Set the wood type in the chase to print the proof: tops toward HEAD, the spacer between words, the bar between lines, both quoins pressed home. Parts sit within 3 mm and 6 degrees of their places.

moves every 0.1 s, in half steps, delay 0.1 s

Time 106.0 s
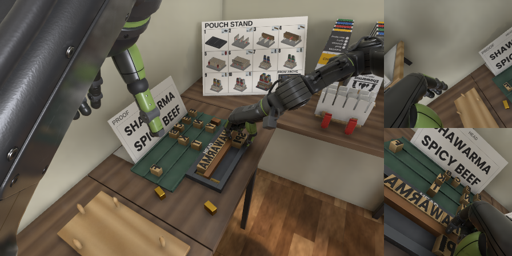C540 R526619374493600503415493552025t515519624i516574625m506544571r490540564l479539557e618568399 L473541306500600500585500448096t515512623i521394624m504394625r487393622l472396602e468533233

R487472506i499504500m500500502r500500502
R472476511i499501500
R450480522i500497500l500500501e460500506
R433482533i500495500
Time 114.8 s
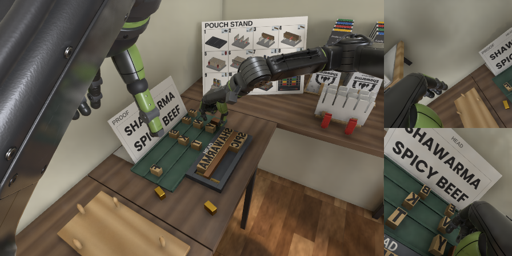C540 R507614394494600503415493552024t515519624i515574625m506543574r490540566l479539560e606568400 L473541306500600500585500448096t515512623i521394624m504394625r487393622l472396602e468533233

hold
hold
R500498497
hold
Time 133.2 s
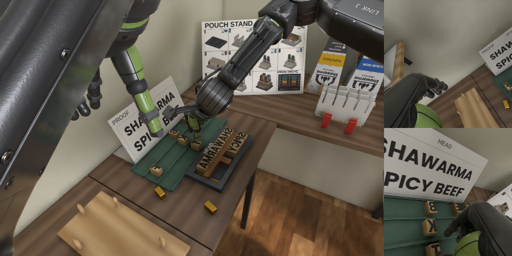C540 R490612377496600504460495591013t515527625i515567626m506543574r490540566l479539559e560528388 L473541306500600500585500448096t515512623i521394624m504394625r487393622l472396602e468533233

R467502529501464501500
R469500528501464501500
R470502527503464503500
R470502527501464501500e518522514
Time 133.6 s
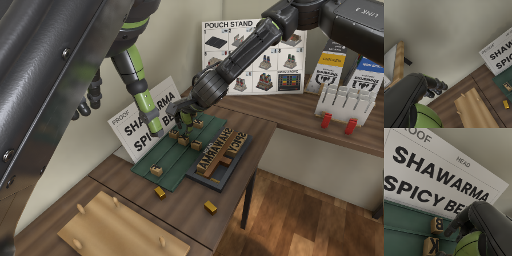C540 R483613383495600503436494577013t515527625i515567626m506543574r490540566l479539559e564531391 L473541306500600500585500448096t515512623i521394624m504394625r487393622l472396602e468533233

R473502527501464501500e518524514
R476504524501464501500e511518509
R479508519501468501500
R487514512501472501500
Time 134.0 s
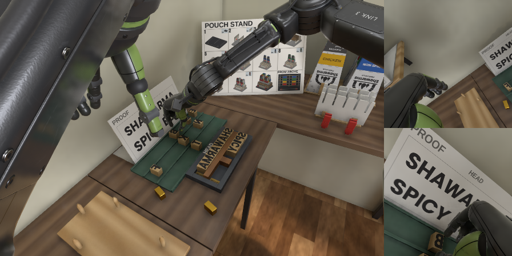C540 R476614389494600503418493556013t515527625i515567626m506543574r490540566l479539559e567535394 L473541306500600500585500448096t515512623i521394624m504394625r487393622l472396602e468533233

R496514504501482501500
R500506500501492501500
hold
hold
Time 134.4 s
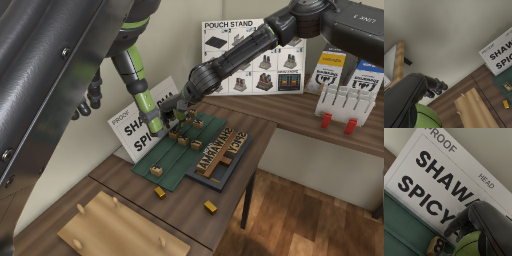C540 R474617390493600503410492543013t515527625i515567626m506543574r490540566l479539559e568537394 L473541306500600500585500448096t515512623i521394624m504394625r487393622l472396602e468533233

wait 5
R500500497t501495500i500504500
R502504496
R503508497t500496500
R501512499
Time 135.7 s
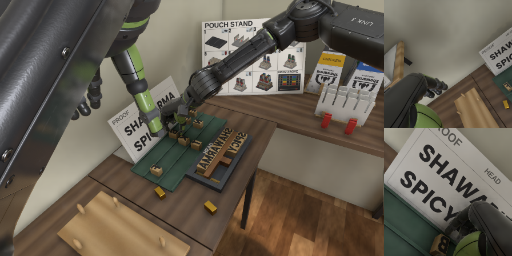C540 R474621390493600503410492544019t515522625i515571626m506543574r490540566l479539559e567540394 L473541306500600500585500448096t515512623i521394624m504394625r487393622l472396602e468533233

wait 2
Rt500504499i500497499
Rt501509498i501491498m500500499r500501499l500501499
Rt500503499i500497499m500501500r500501500l500501500
Rt500507499i500493499m500500499r500500499l500501499
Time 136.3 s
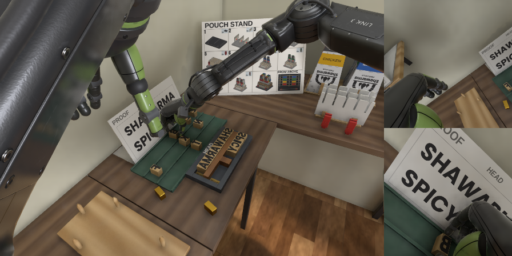C540 R474621390493600503410492544015t515525624i516568625m506543574r490540566l479539559e567540394 L473541306500600500585500448096t515512623i521394624m504394625r487393622l472396602e468533233

Rt501513497i501487497m500500497r500500497l501500497
Rt501517496i502484496l501500497
R501486499m500500497r500500497
R501470499t501517496i502484496m500500497r500500497l500500498
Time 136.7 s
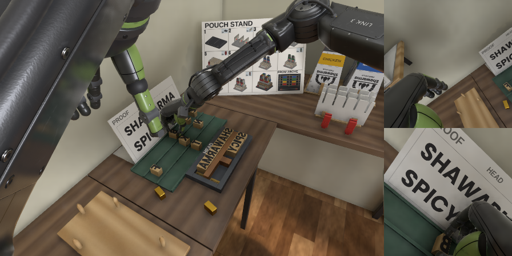C540 R474621390493600503410492544013t515527624i515566625m507543571r490540563l479539556e567540394 L473541306500600500585500448096t515512623i521394624m504394625r487393622l472396602e468533233

R502458496i502484495m500500497l500500498e504472499
R505458493m500500497r500500497l500501498
R514466482500502500500
R529476466500504500500m500500497r500501497l500501498
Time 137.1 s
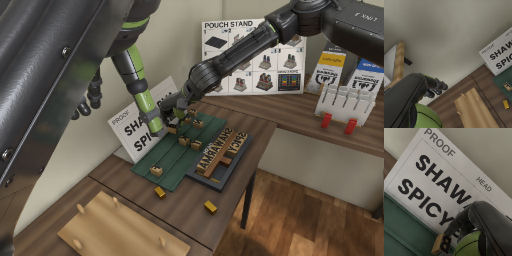C540 R475613389493600503410492544013t515527624i515566625m507544567r491540560l479540554e569535395 L473541306500600500585500448096t515512623i521394624m504394625r487393622l472396602e468533233

R544484453
R557490441500504500500e522488507
R563492436t502517495m500501498r499501498l500501498
R562494432500504500500
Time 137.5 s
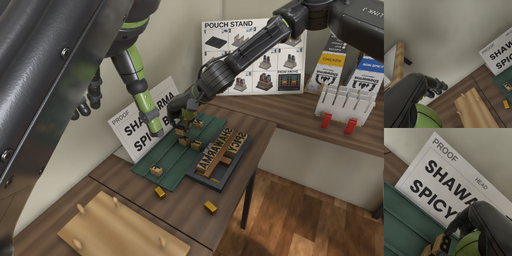C540 R483611380493600503412492546013t515527624i515566625m507544565r491541558l479541552e573533396 L473541306500600500585500448096t515512623i521394624m504394625r487393622l472396602e468533233

R561498433
R561502433499502499500m500501499r500502499e503498500
R561502433499504499500
R559504431
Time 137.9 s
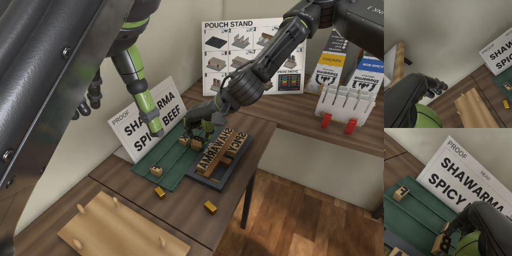C540 R497610366492600504413491548013t515527624i515566625m507545563r490542556l478542551e577533397 L473541306500600500585500448096t515512623i521394624m504394625r487393622l472396602e468533233

R555508435500504497500
R549510443e475508493
R538516458500502500500e476512491
R521520476500502500500
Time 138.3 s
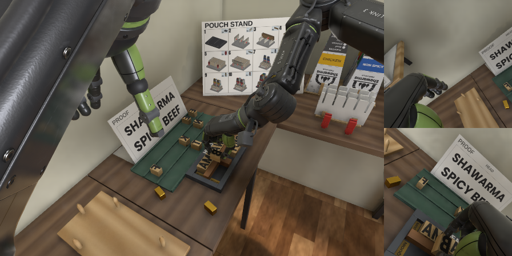C540 R509612352493600504414492551014t515527624i515566625m507545563r490543556l478542551e573535396 L473541306500600500585500448096t515512623i521394624m504394625r487393622l472396602e468533233

R511518488
hold
hold
hold
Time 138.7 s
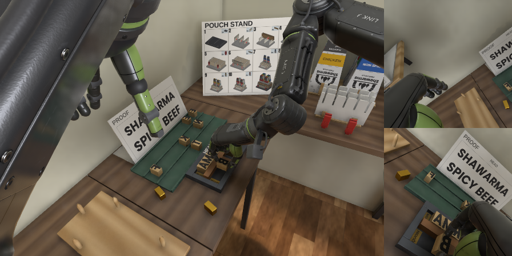C540 R512615349493600504415492551014t515527624i515566625m507545563r490543556l478542551e571537396 L473541306500600500585500448096t515512623i521394624m504394625r487393622l472396602e468533233

hold
hold
hold
R501498501
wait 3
R500506500
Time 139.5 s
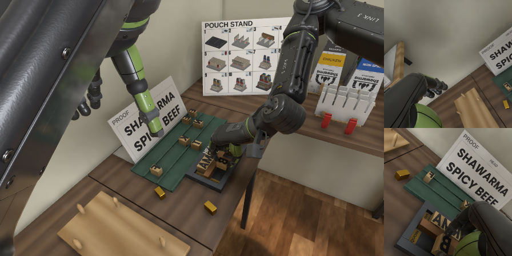C540 R512615349493600504415492551014t515527624i515566625m507545563r490543556l478542551e571537396 L473541306500600500585500448096t515512623i521394624m504394625r487393622l472396602e468533233

R500512503
R497510508
R495504510
R501504510
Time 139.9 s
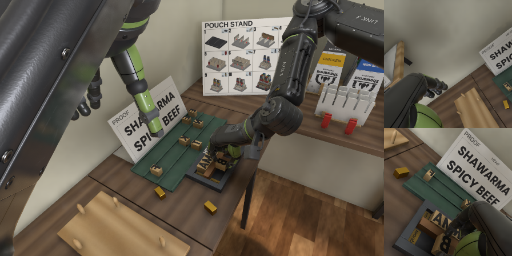C540 R511618351494600504414493551014t515526624i515566625m507545563r490543556l478542551e572539396 L473541306500600500585500448096t515512623i521394624m504394625r487393622l472396602e468533233

R505506512
R508506512
R509502510
R510500515
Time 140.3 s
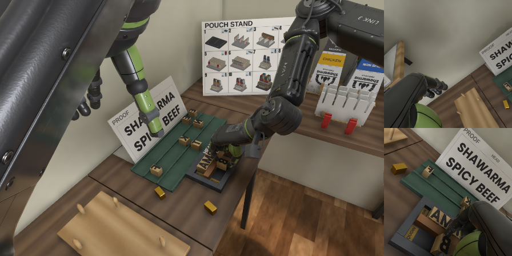C540 R512619353493600504415493551014t515526624i515566625m507545563r490543556l478542551e574540397 L473541306500600500585500448096t515512623i521394624m504394625r487393622l472396602e468533233

R512498516
R510500515t500517495i502486496
R508500512
R507500507
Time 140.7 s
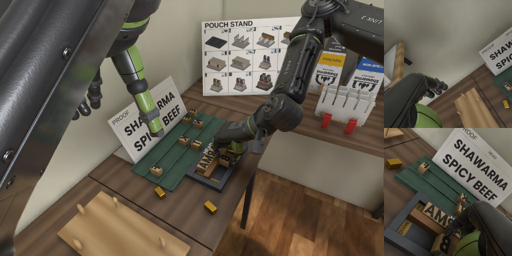C540 R514619356493600504415492551014t515526624i515566625m507545563r490543556l478542551e578540399 L473541306500600500585500448096t515512623i521394624m504394625r487393622l472396602e468533233

hold
hold
hold
Rt500509498i501492498
Rt501500500i500499500
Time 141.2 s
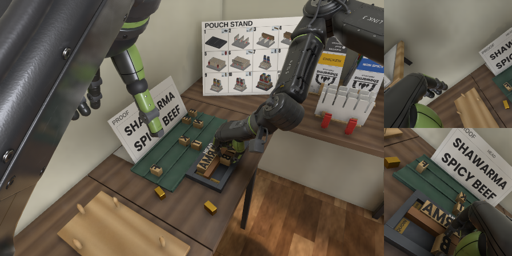C540 R515619357493600504415492551014t515526624i515566625m507545563r490543556l478542551e579540399 L473541306500600500585500448096t515512623i521394624m504394625r487393622l472396602e468533233

Rt500498500i500502500
Rt500496500i500504500
Rt500495500i500507500m500499503r500499502l500499501
Rt500495500i500506500m500499506r500496504l500498505
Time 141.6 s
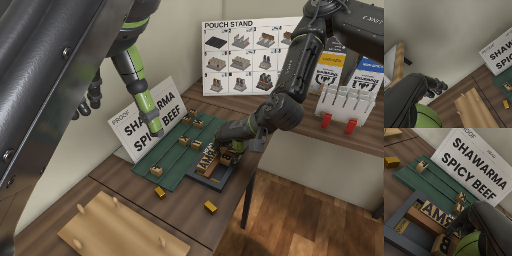C540 R515619357493600504415492551018t515523624i515568625m507545563r490543556l478542551e579540399 L473541306500600500585500448096t515512623i521394624m504394625r487393622l472396602e468533233

Rt500497500r500499505l500499504
Rt500499500m500500506r500499503l501498504
R500492500i500503501m500500505r500501505l501499504
R500482500i500504501m500499505l501499504
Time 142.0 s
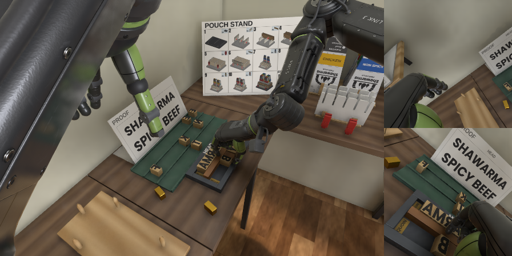C540 R515619357493600504415492551024t515519624i515572625m507544569r490541560l478540555e579540399 L473541306500600500585500448096t515512623i521394624m504394625r487393622l472396602e468533233

R498476510
R493476522i500501500r500500502
R485480543i500499500l500500501
R476482567
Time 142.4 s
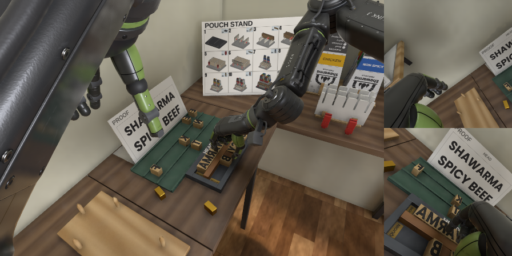C540 R513615360493600504415492551025t515519624i515575626m507543574r490541565l479539559e584537400 L473541306500600500585500448096t515512623i521394624m504394625r487393622l472396602e468533233

R471484582r500499501
R468486587
R468488587e528510505
R468492587e520510504
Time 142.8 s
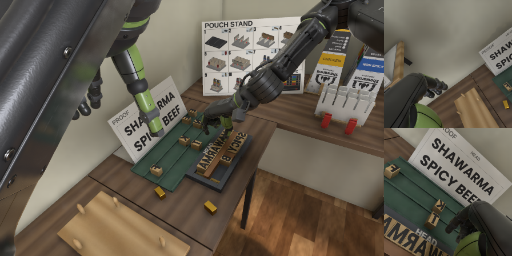C540 R507612376493600504415493551025t515519624i515575626m507543574r490540566l479539559e591535401 L473541306500600500585500448096t515512623i521394624m504394625r487393622l472396602e468533233

R469496586
R468496584
R466502586
R466504589
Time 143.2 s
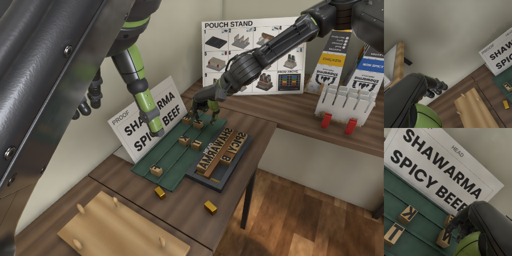C540 R499612398494600503414493551025t515519624i515575626m507543574r490540566l479539560e592537402 L473541306500600500585500448096t515512623i521394624m504394625r487393622l472396602e468533233

R469506586e475500496
R473510578e473514497
R476512561e479522497
R486518539e482520497
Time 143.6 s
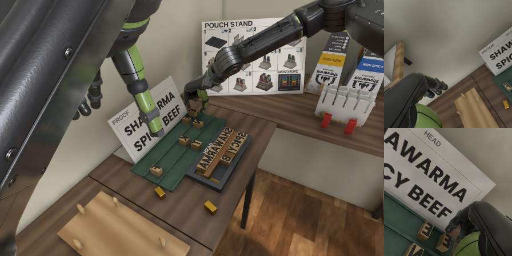C540 R492614416494600503415493551025t515519624i515575626m507543574r490540566l479539560e587539401 L473541306500600500585500448096t515512623i521394624m504394625r487393622l472396602e468533233

R495514518
hold
hold
hold
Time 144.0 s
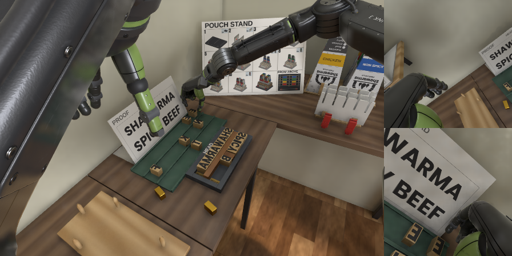C540 R490617420493600503414492551025t515519624i515575626m507543574r490540566l479539560e586541401 L473541306500600500585500448096t515512623i521394624m504394625r487393622l472396602e468533233

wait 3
R500496497
hold
hold
R499506496500506500500t500503500i500496499
R499516496500510500500t501508499i501491498m500500499r500500499l500500499
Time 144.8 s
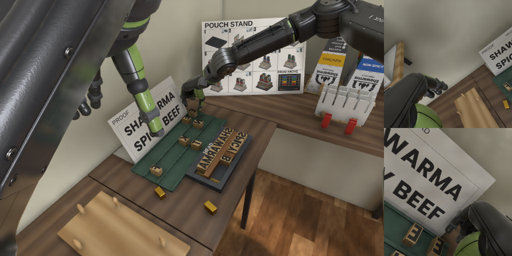C540 R490617420493600504415492552024t515519624i515574626m507543574r490540566l479539560e585541401 L473541306500600500585500448096t515512623i521394624m504394625r487393622l472396602e468533233

R499518496t500503500i500496500m499500500r499500500l501500500
R500514497t501508499i501492499m500500498r500500498l500500499
R501506499t499498501i499503501m500500501r500500501l500500501
R501502499
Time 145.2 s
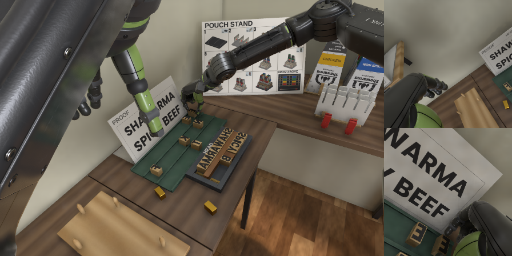C540 R490621419493600504417492555016t515524624i516568625m506543573r490540565l479539559e584543401 L473541306500600500585500448096t515512623i521394624m504394625r487393622l472396602e468533233

Rt499497500i499504500
R500498497
Rt500506500i500495500
Rt500505500i500496500
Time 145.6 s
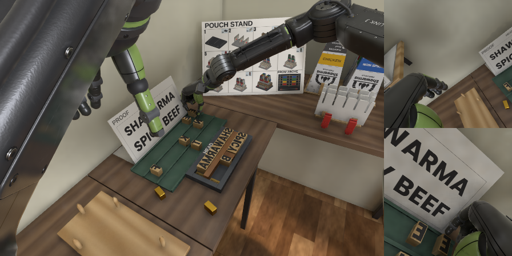C540 R490621419493600504417492555020t515522624i515571625m507543574r490540566l478539560e584543401 L473541306500600500585500448096t515512623i521394624m504394625r487393622l472396602e468533233

Rt500505500i500496500
Rt500501500i500499500
Rt501507498i501492498m500500499r500500499l501500499
Rt501514496i502486496m500500497r500500497l501500497
R501494499t502518495i503483495
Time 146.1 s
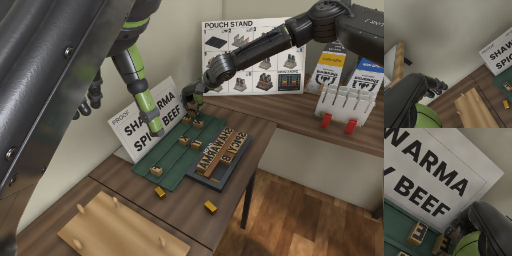C540 R490621419493600504417492555014t515527624i515568625m507543574r490540566l479539560e584543401 L473541306500600500585500448096t515512623i521394624m504394625r487393622l472396602e468533233

R500478497m500500497r500500497l501500497
R499460496m500500497r500500497l501500497
R502456493t501516496m500500497r500500497
R505462488m500500497r500500497l500500498
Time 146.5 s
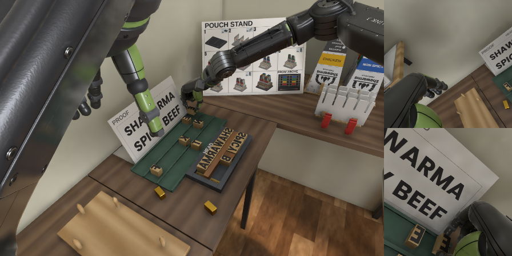C540 R490617419493600504417492555012t515528624i516567625m507543570r490540562l479539556e585541401 L473541306500600500585500448096t515512623i521394624m504394625r487393622l472396602e468533233

R511472467m500500497r500500497l500500498
R518480442
R526486421500498500500t502516495m500500497r500501497l500501498e521486503
R533488407
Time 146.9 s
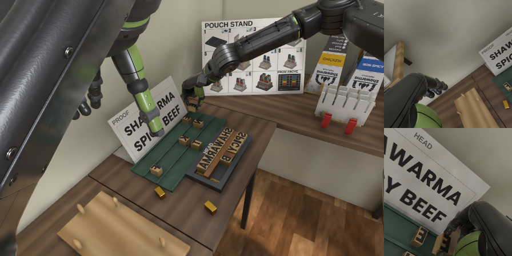C540 R492611412493600504417492555012t515528624i516567625m507543567r491540559l479539553e589539401 L473541306500600500585500448096t515512623i521394624m504394625r487393622l472396602e468533233

R533492401
R529494403500498500500m500501498r499501499l500501499
R529498403
R529498403e485496498
